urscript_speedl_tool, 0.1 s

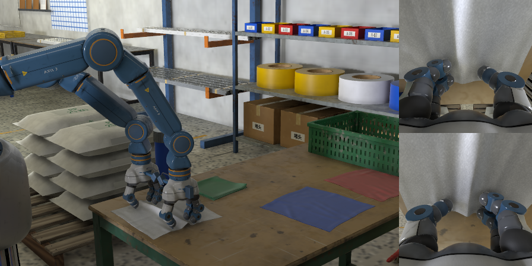R -64 610 1394, 0 100 0, 77 0 64, 40, tips 0 -32 115, 15 31 117, -15 31 117. L -182 610 1537, 1 100 0, -77 0 -64, 39, tips 0 31 115, 15 -31 117, -15 -31 117. Camera 633, -1 26 97, 100 2 0

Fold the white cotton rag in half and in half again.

speedl(in_tool([0.003, 0.009, -0.061, 0.00, 0.00, 0.00]), a=5) # right
rq_move(162) # right
set_thumb([0.000, 0.000, 0.000]) # right
set_index([0.000, 0.000, 0.000]) # right
set_middle([0.000, 0.000, 0.000]) # right
speedl(in_tool([-0.007, -0.011, -0.053, 0.00, 0.00, 0.00]), a=5) # left
rq_move(159) # left
set_thumb([0.000, 0.011, 0.003]) # left
set_index([0.000, 0.000, 0.000]) # left
set_middle([0.000, 0.000, 0.000]) # left
